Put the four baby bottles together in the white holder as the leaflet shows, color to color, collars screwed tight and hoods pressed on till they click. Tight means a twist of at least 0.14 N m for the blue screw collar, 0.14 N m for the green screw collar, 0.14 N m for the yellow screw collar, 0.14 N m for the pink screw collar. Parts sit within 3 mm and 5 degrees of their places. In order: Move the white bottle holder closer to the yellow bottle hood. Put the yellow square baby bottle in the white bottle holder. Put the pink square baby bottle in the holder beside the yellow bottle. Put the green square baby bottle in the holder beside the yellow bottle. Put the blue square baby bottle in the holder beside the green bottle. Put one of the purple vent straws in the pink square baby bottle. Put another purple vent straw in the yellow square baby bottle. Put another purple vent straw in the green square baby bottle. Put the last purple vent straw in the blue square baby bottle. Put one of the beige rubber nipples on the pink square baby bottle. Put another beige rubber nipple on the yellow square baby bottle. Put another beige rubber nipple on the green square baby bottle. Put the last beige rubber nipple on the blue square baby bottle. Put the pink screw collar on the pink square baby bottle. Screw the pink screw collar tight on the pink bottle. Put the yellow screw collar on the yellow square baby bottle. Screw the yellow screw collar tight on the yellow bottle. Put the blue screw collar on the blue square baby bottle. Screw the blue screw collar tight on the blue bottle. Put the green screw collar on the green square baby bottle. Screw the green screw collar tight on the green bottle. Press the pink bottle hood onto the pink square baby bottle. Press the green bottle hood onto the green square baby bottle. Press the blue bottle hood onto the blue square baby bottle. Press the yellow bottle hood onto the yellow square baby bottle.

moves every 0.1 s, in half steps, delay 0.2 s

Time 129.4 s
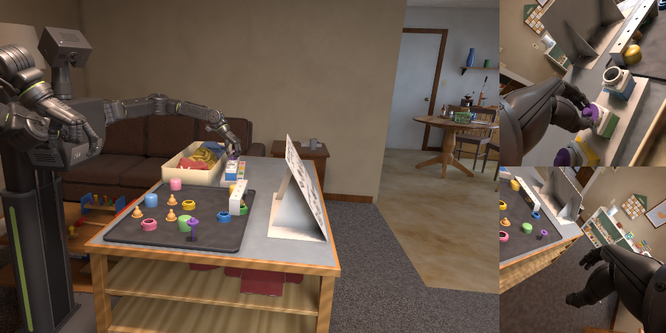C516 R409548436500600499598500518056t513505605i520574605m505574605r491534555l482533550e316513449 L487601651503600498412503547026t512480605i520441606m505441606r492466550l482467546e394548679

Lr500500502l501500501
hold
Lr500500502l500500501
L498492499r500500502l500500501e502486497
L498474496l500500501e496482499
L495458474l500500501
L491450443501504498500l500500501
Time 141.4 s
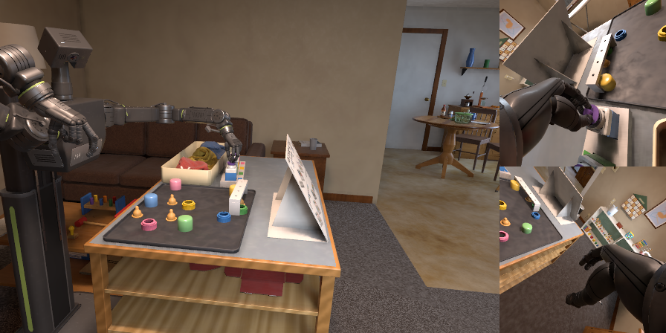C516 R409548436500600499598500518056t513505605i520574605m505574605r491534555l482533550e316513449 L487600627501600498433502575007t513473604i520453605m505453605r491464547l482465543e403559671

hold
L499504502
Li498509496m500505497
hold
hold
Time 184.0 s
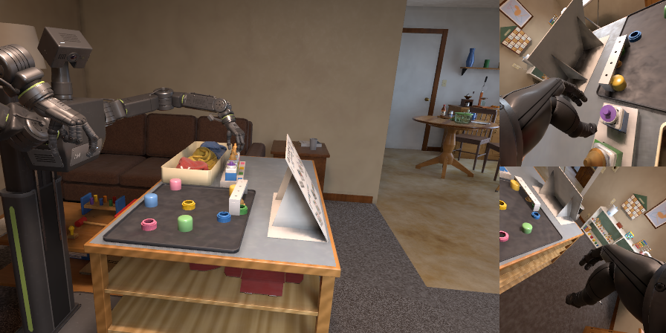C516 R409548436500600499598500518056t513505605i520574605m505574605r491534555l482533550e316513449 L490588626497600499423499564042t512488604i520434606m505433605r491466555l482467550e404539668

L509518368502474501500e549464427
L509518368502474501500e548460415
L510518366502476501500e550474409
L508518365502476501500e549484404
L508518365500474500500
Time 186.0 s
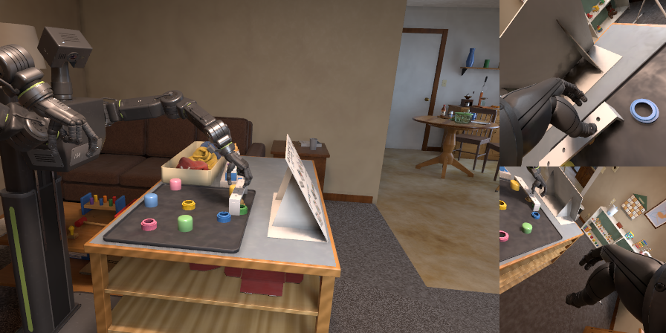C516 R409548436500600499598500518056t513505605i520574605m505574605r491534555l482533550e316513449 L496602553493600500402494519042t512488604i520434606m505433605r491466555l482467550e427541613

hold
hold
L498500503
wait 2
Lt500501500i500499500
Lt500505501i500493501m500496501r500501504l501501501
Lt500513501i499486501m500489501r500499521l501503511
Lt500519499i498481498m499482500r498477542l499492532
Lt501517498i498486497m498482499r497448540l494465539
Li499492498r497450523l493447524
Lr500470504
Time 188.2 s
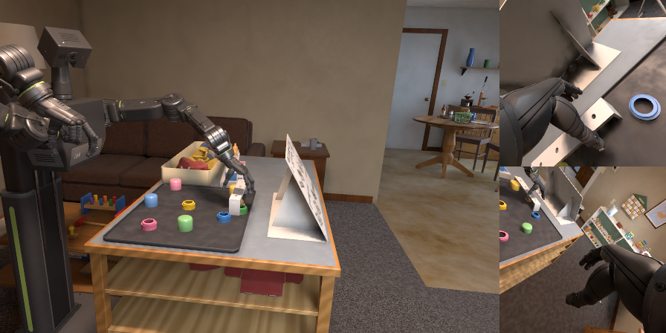C516 R409548436500600499598500518056t513505605i520574605m505574605r491534555l482533550e316513449 L496609553494600501402494519080t513511603i518411604m503411605r489410602l476412586e427544613

L498552503
L499540502
L499528502
L499522502
L496516502502502501500t499498501i500502501m500502500r500502500l500502501
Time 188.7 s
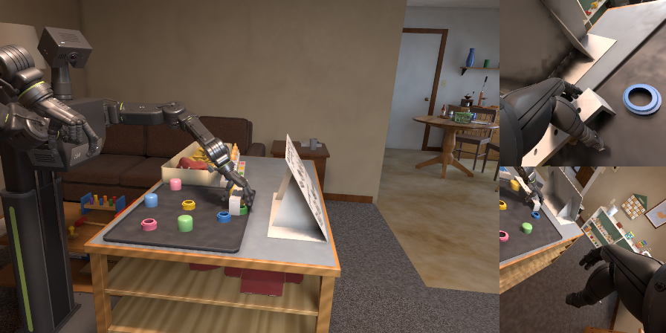C516 R409548436500600499598500518056t513505605i520574605m505574605r491534555l482533550e316513449 L496620553494600500402494519080t513511603i518411604m503411605r489410602l476412586e428552612

L493508502501502506500
L490500503501500508500t500499500i500501500m501500500r500504500l500502501
L489498504501500511500t500494502i500503501m500502500
L489498504503500512500t500496501r500501500l500499500
L492500504503500512500t500496500i500504500m500505500r500503500l500501501
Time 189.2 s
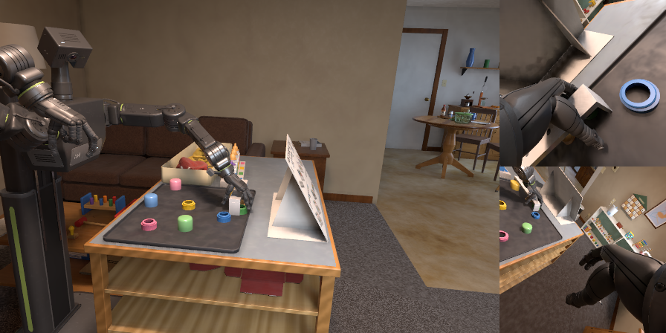C516 R409548436500600499598500518056t513505605i520574605m505574605r491534555l482533550e316513449 L495623553492600501402492520080t512509604i518413605m503412605r489412602l476414587e428554612

L492502504501500511500t500496500i500501500m500505500r500504500l501506503
L495502504501500511500t500496500i500497499m500505500r500504500l501504502
L495502504501500511500t500495500m500505500r500504500l500503502
L496500505503496512500m500505500r500504500l500503501
L495500504503494512500t500496500m500505500r500504500
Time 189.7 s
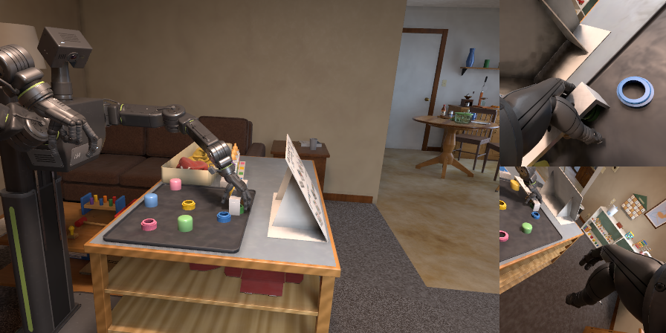C516 R409548436500600499598500518056t513505605i520574605m505574605r491534555l482533550e316513449 L494623554484599503403483520073t513502605i518415605m503418605r490418602l477418589e428554610

L495500504504494511500t500499500i500502501m500501500r500504500l500502501
L496500502503494510500t500495500i500506501m500501500r500503500l500501500
L496500505501494508500t500498500i500504500m500502500r500501500l500502501
L495502504501492508500t500496500i500507500m500505500r500504500l500504501
L496502505501492508500t500497500i500510500m500505500r500504500
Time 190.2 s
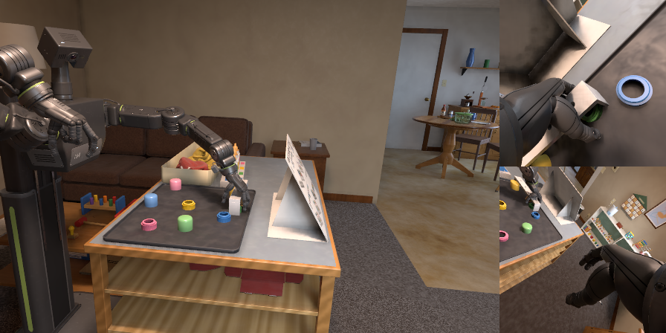C516 R409548436500600499598500518056t513505605i520574605m505574605r491534555l482533550e316513449 L493622554474597504405474516062t513496605i518418606m503423605r490424602l477424591e427556606

Lt500498500i500501500m500501500r500503500l500501500
L496500502501496506500t500493500i500501500m500501500r500502500l500500499
L496500502t500490499i500501500m500503500
hold
Lt500504500i500500499m500501500
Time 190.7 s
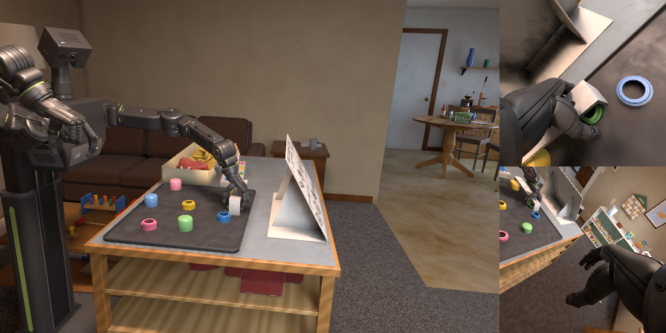C516 R409548436500600499598500518056t513505605i520574605m505574605r491534555l482533550e316513449 L492622554469595504406469511052t513490605i518423606m504428605r490428602l477427592e427557604

Li500503500l500500501
Li500504500
hold
Ll500501500
hold
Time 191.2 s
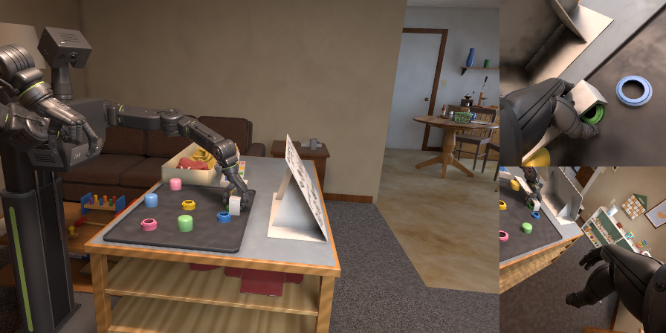C516 R409548436500600499598500518056t513505605i520574605m505574605r491534555l482533550e316513449 L492622554469595504406469511050t513491604i517427606m504430605r490428602l477426592e427557604

hold
L501500506499502494500t500503500i500498500m500497500r500498500l500497500
L504500505499506492500
L505500506499508489500t500505500i500495500m500495500r500496500
L507500508497508488500t500503500i500498500m500498500r500498500l500499500
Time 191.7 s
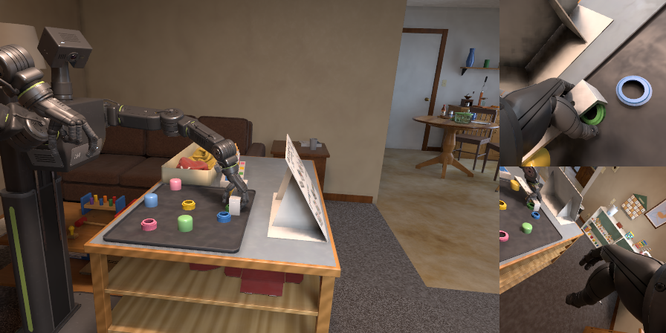C516 R409548436500600499598500518056t513505605i520574605m505574605r491534555l482533550e316513449 L492622554469595504406469511051t513492605i517429606m504429605r490428602l477426592e427557604

L505500509497508488500t500506500i500495500m500495500r500495500l500496498
L506500512496510489500t500504500
L505500529498512493500
L507502550498514496500e503488545
L507502566500514497500
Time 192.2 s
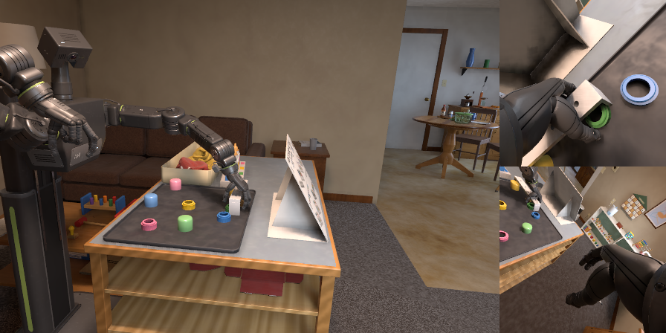C516 R409548436500600500598500518056t513505605i520574605m505574605r491534555l482533550e316513449 L494622556478598504404478518065t513499605i518422606m503422605r490422602l477423591e428556610

L505502572500514500500
L502502562
L499502547
L494504528500502503500
L493502515502500507500t500498500i500501500m500502500r500502500l499499500
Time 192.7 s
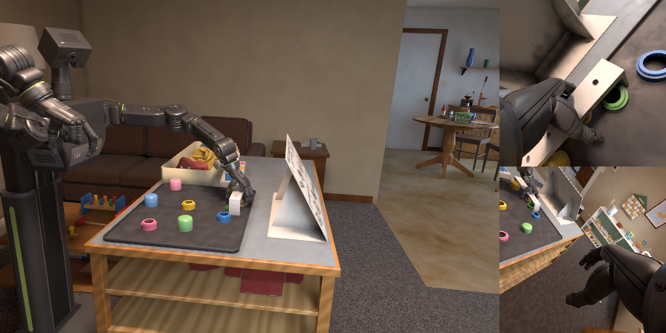C516 R409548436500600499598500518056t513505605i520574605m505574605r491534555l482533550e316513449 L496622568480598505406479527065t513500605i518422606m503421605r490421602l477423591e428554621

L492502507503500510500t500496500m500501500
L495502504503500512500t500493500i500503500m500502500r500503500l499500500
L497500500503500512500t500498500i500503500m500503500l500501500
L497500500504500511500t500497500i500501500m500502500r500504500l500503501
L496500499504500511500t500499500i500501500m500502500r500501500
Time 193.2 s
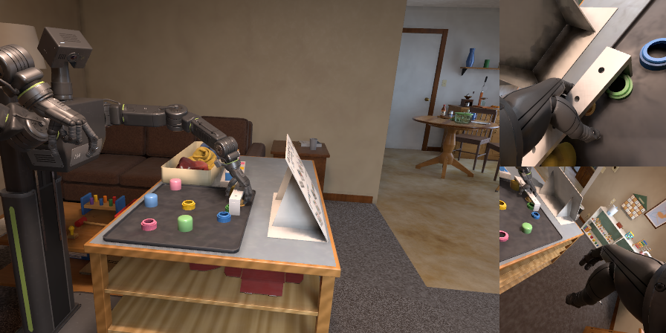C516 R409548436500600500598500518056t513505605i520574605m505574605r491534555l482533550e316513449 L495623571475597507407474527060t513496605i518423606m503423605r490423602l477423591e428555621

L494502501504500511500r500504500l500503501
L494502501503500510500t500494500i500503500m500502500
L496502502503500510500t500497500i500504500m500505500r500504500l500503500
L496502502501500508500i500504500m500505500
L496502502501500508500t500498500i500504500m500505500r500504500l500503499
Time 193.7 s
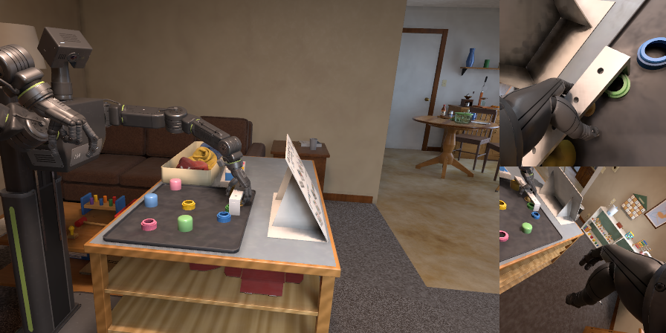C516 R409548436500600499598500518056t513505605i520574605m505574605r491534555l482533550e316513449 L494623571467594509410466526054t513492605i517426606m504426605r490428602l477427592e428557616

L494504501502500507500i500504500m500504500
Lt500499500i500500499m500501500l500502500
Lt500494500i500502500m500502500
L496502502t500492499i500503500
L498500503500500497500t500495499i500503500r500499500l500499500
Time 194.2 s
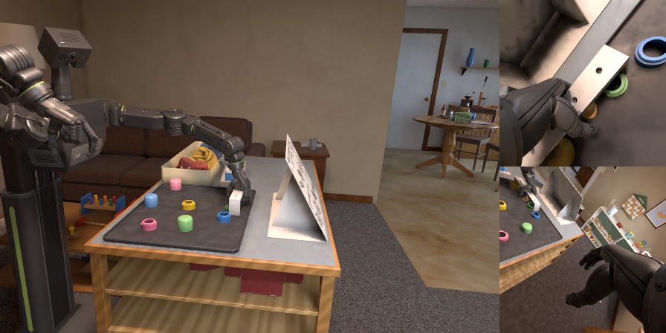C516 R409548436500600499598500518056t513505605i520574605m505574605r491534555l482533550e316513449 L494623570462592511412460525044t513489605i517431605m504432605r490433602l477431592e428558612

L499498504498500493500t500503500i500499500m500499500r500498500l500498500
L502496504496500492500t500511501i500494500m500494500r500494500l500495500
L502496504496500489500t500506501i500499500m500499500r500499500l500499500
L503498502497500488500t500508500i500495500m500495500r500496500l500496500
L500498503495500486500t500503500i500498500m500498500r500499500l500498500
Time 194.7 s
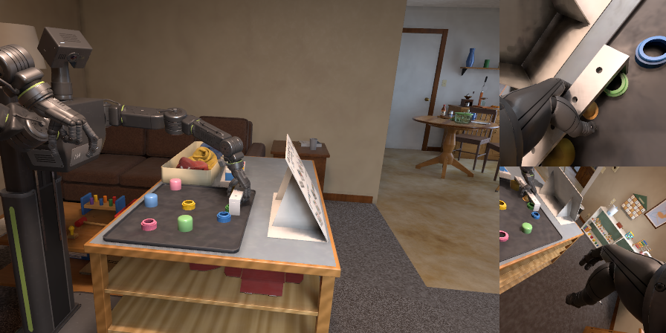C516 R409548436500600499598500518056t513505605i520574605m505574605r491534555l482533550e316513449 L494623571465593510411463526047t513489605i517430605m504430605r490429602l477428592e428557615

L500500503495500486500t500508500i500493500m500493500r500493500l501496499
L499500504494500485500t500503500i500498500m500497500r500497500l500498499
L500500503495500484500t500507500i500493500m500493500r500493500l500494498
Re503498500 L500496503494500485500e499482522
L499480502
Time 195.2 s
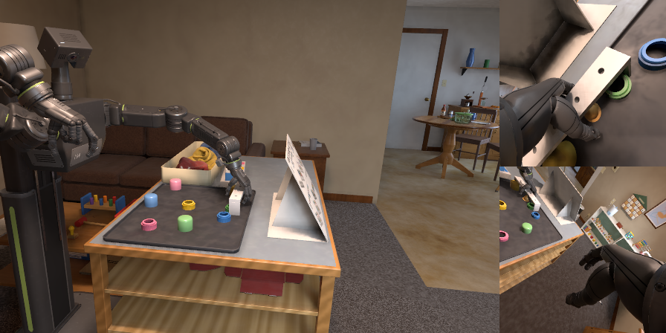C516 R409548436500600500598500518056t513505605i520574605m505574605r491534555l482533550e316513449 L495622571473596508408472527059t513497605i517425605m504425605r490424603l477424591e428556620

L499460504l500499499
L499440502
L499424502
L497416500
L497414500
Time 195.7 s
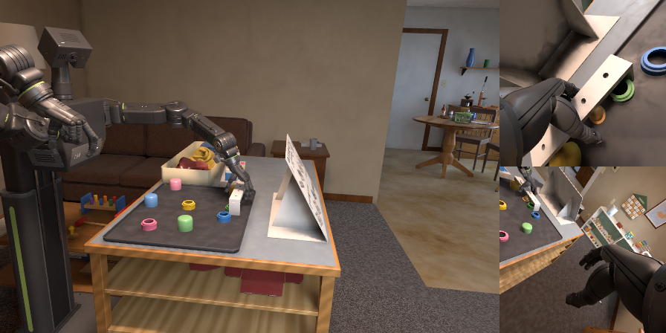C516 R409548436500600500598500518056t513505605i520574605m505574605r491534555l482533550e316513449 L495617571480598505406479527069t512502605i518420605m503420605r490420603l477421590e427551624

L497432500500500500500e496462499
L498452503e497470498
L498474503
hold
L499496502
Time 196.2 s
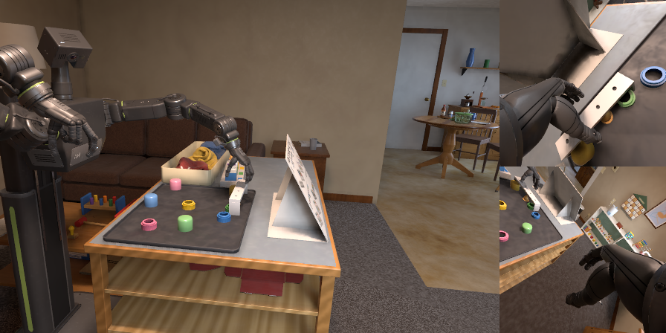C516 R409548436500600499598500518056t513505605i520574605m505574605r491534555l482533550e316513449 L495602570480598505406479527069t513502605i518420605m503420605r490420603l477422590e426543625

hold
hold
hold
L496484505
L497466508
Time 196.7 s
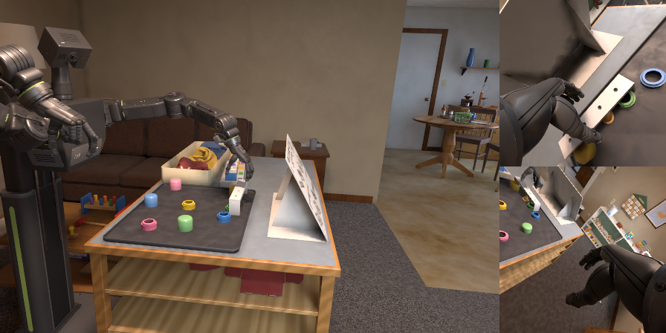C516 R409548436500600499598500518056t513505605i520574605m505574605r491534555l482533550e316513449 L495600570480598505406479527069t513502605i518420605m503420605r490420603l477422590e426542625

L495452519501506498500
L495452529504514498500
L494460541505526496500
L492472550507536498500
L492484557508542496500
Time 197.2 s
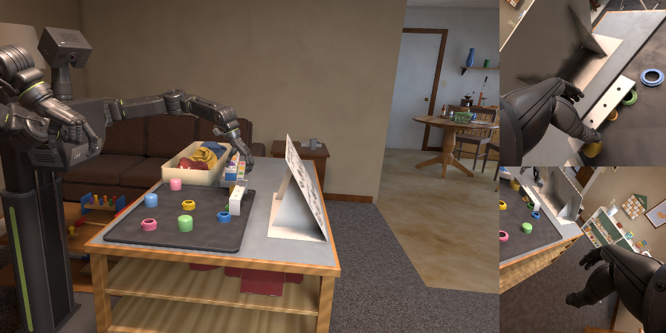C516 R409548436500600500598500518056t513505605i520574605m505574605r491534555l482533550e316513449 L495592573481598507407479531069t513502605i518420605m503420605r490420603l477422590e425539627

L492492562509544495500
L490500558509546495500e486498545
L490506553511546496500e490504535
L487510543510546497500e494508528
L486516535510546497500e493512525
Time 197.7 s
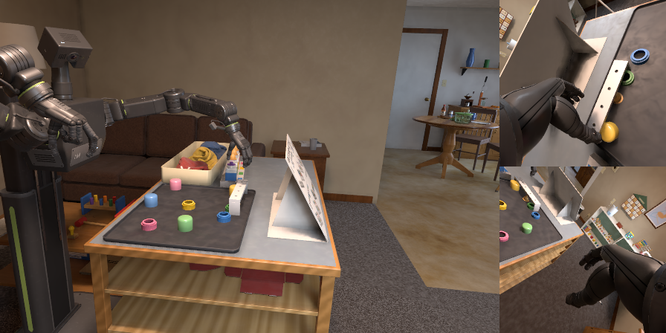C516 R409548436500600499598500518056t513505605i520574605m505574605r491534555l482533550e316513449 L494590586489597519422480559069t513502605i517420605m503420605r490420603l477422590e423539639

L486520525508546493500
L485522516507544490500
L484522511503540482500
L484522505501536476500
L484522501498536470500
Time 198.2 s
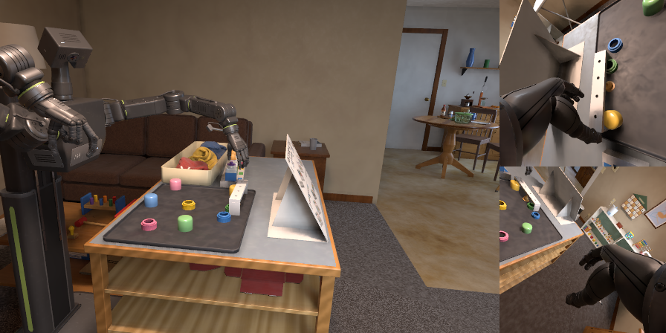C516 R409548436500600499598500518056t513505605i520574605m505574605r491534555l482533550e316513449 L492593591500596527442478578069t513502605i517420605m503420605r490420603l477422590e421541644

L484522498497534468500
L484524495497534468500
L483526492497534468500
L483526489497536468500
L483528487496536466500e481516531
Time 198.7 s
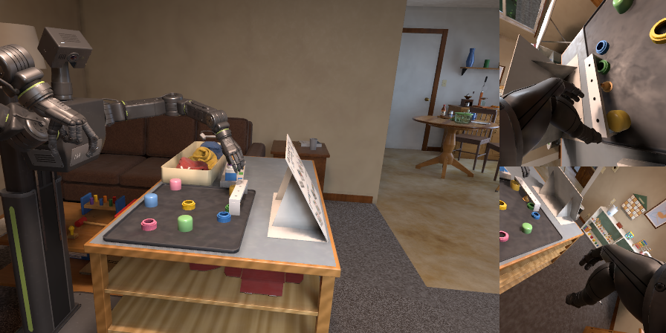C516 R409548436500600499598500518056t513505605i520574605m505574605r491534555l482533550e316513449 L490598590530593522462491592069t513502605i517420605m503420605r490420603l477422590e417546654

L482530484494536468500e485518526
L482532484494534468500
L482532481496534469500
L483534479497534468500
L484534475497534468500
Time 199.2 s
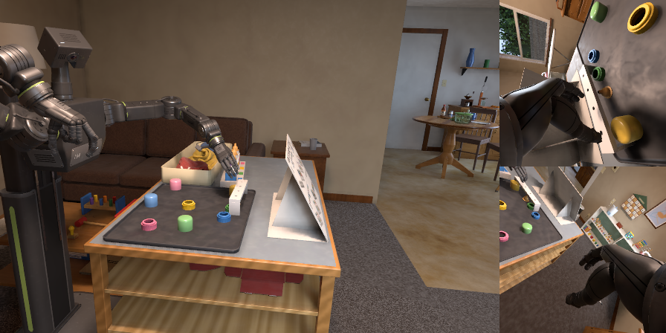C516 R409548436500600499598500518056t513505605i520574605m505574605r491534555l482533550e316513449 L488602586553584510483499598069t513502605i517420605m503420605r490420603l477422590e414549659

L484536475496534466500
L485536473496536466500
L485540473496536466500
L484540475496536466500e498530499
L486540476497534468500e494554501
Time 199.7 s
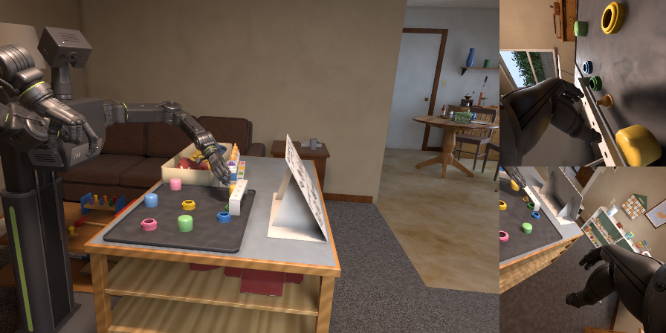C516 R409548436500600499598500518056t513505605i520574605m505574605r491534555l482533550e316513449 L486609580572569492508502600069t513502605i517420605m503420605r490420603l477422590e412556661

L487542477496528472500e485582503
L489542481497522478500e483592499
L491540488498514483500e484574498
L495534494499508492500e492546494
L497524498e496524495
